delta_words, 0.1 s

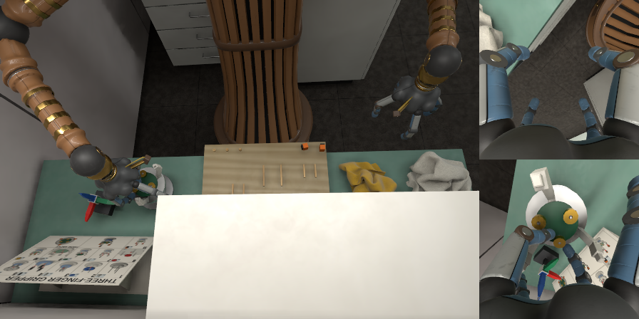R -463 991 264, 0 100 0, -31 0 -95, 30, tips 0 -25 179, 140 0 162, 0 25 179, -141 0 162. L 456 1016 515, 0 100 0, -100 0 2, 150, tips 0 85 179, 85 0 179, 0 -84 179, -84 0 179. Base. Camera 1125, -10 94 34, 99 10 0

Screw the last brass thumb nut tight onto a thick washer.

R right 0 ccw 13 close 21t500506500i506500495m500495500r495500496 L right 0 open 1t500500500i500500500m500500500r500500500 B500500500
